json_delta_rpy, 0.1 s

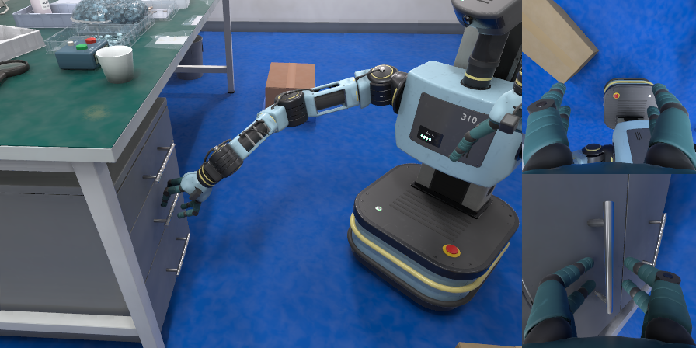R 686 -454 374, 49 -50 -71, -50 50 -70, 39, tips 19 -28 131, 19 28 131, -19 28 131, -19 -28 131. L 387 178 698, 0 0 -100, 0 -100 0, 112, tips 19 66 131, 19 -66 131, -19 -66 131, -19 66 131. Camera 1017 280 1059, -53 -59 -60, -74 67 0

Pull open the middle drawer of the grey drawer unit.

{}
